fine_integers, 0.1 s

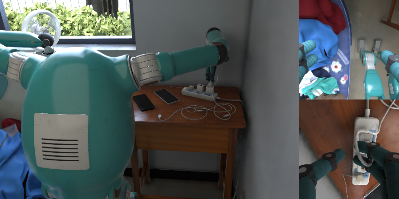R 565 -500 848, 0 0 -100, -95 30 0, 12, tips 0 -15 145, 12 16 147, -12 14 146. L 369 276 892, 0 0 -100, 1 -100 0, 95, tips 0 57 146, 12 -56 146, -12 -56 146. Base. Camera -945 -409 1585, 86 14 -50, 13 -99 -5
56532,-49965,84838,18527,-25348,-16,1207,0,-1463,14530,1152,1555,14699,-1151,1354,14633,36866,27562,89178,31407,129,12,9542,0,5667,14552,1152,-5585,14625,-1151,-5585,14625,0,0,0

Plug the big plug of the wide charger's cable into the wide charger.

55628,-49910,85338,18082,-25668,-16,1555,0,-1763,14530,1152,1755,14599,-1151,1654,14633,36864,27556,89170,31408,129,11,9582,0,5639,14633,1152,-5623,14621,-1151,-5623,14620,9,-3,0
